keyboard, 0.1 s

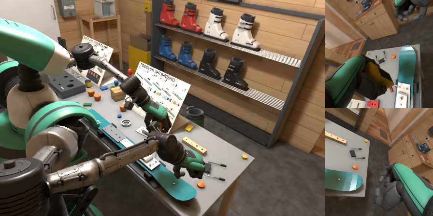R 111 591 495, 1 100 1, 92 -2 39, 6, tips 17 32 107, 18 63 108, 6 44 74, -10 40 66, -21 39 59. L 7 581 705, 2 100 0, -99 2 13, 36, tips 14 -21 124, 21 -72 126, 4 -72 126, -12 -62 120, -28 -68 109. Base. Camera 817, 3 55 83, 100 -5 0

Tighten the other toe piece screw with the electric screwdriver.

R> x1 L> a3 r2 s3 e4 x15
